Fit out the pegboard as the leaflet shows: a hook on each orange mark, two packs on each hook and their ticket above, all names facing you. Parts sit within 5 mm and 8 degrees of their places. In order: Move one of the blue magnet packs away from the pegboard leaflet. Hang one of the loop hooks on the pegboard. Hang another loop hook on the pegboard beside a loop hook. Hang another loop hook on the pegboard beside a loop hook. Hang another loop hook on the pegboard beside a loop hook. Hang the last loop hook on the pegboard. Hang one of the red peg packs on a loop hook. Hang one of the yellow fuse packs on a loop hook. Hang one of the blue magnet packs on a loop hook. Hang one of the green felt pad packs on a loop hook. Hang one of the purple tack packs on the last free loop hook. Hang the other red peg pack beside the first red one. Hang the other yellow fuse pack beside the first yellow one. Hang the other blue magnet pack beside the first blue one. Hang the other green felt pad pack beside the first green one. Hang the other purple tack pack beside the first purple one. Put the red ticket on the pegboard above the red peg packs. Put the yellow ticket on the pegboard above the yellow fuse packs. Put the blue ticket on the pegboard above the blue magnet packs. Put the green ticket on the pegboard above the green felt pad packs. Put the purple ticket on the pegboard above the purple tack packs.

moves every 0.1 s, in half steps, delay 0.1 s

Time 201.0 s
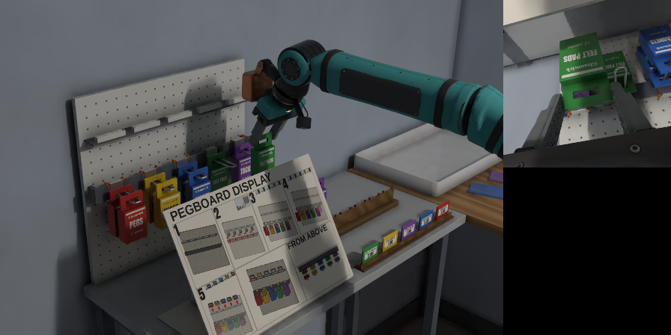C524 R508642609465587536428500431054

R453518471
R474516486
R490508493
hold
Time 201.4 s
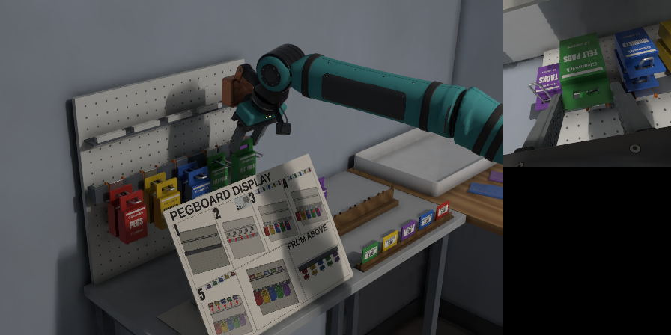C524 R499644603465587536428500431054

hold
hold
hold
R501514501
R500530503
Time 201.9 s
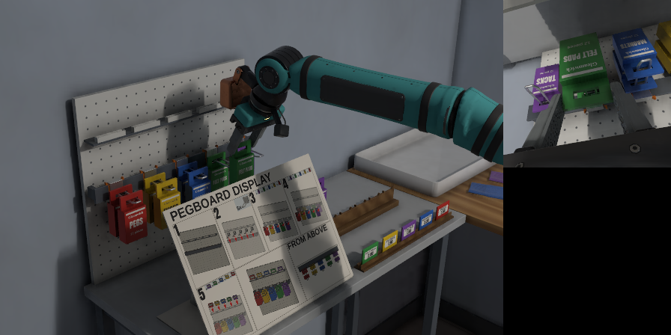C524 R498645603465587536428500430054

R500548506501500499500
R499554507503500500500
R496554510
R489546514
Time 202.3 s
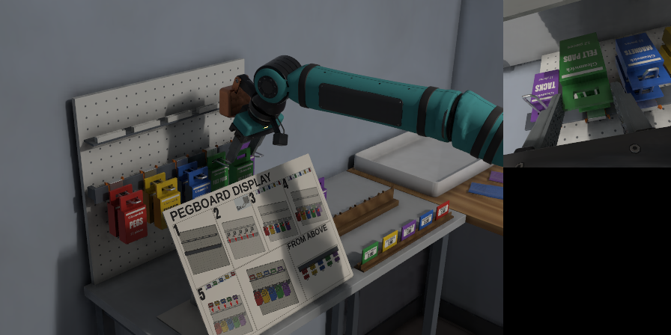C524 R497650603465587536428500430054

R485532519
R481518523
R476506527
R474502530
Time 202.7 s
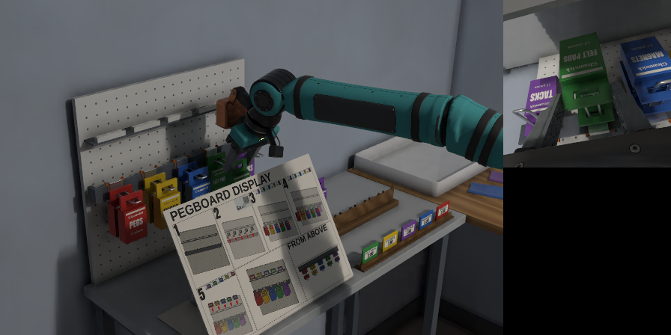C524 R495657606465586537428501430054

R474502530
R476502527
R485502519
hold
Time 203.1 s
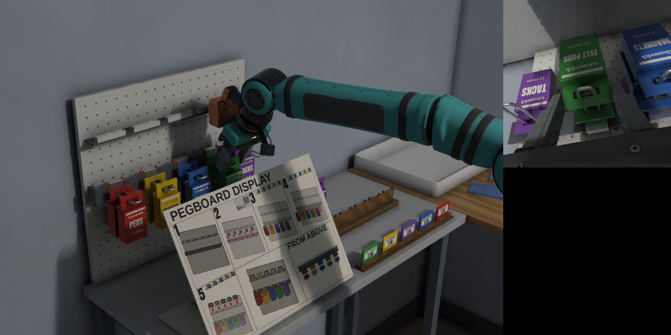C524 R490658611465586537428501430054

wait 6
R503496500
hold
hold
R503496500500502500519
